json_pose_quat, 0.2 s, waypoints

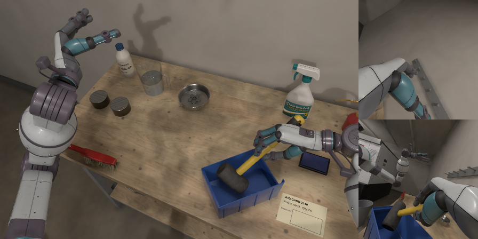R 708 -146 215, -28 61 -74, 8 79 61, 11, tips 21 41 152, 33 72 154, 8 73 153. L 698 337 585, 94 -32 9, -32 -95 -2, 119, tips 21 14 152, 30 -130 154, 6 -130 154. Camera 245 -190 968, 50 36 -78, 45 -89 -12
{"right": {"position": [0.708, -0.146, 0.215], "rotation": [0.146, 0.011, -0.934, -0.327], "gripper": 0.011, "thumb": [0.021, 0.041, 0.152], "index": [0.033, 0.072, 0.154], "middle": [0.008, 0.073, 0.153]}, "left": {"position": [0.698, 0.337, 0.585], "rotation": [0.114, 0.666, -0.115, 0.728], "gripper": 0.119, "thumb": [0.021, 0.014, 0.152], "index": [0.030, -0.130, 0.154], "middle": [0.006, -0.130, 0.154]}}

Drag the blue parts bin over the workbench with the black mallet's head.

{"right": {"position": [0.708, -0.142, 0.189], "rotation": [0.149, 0.010, -0.932, -0.330], "gripper": 0.000, "thumb": [0.026, 0.071, 0.139], "index": [0.031, 0.058, 0.148], "middle": [0.008, 0.060, 0.147]}, "left": {"position": [0.698, 0.337, 0.586], "thumb": [0.021, 0.013, 0.152]}}
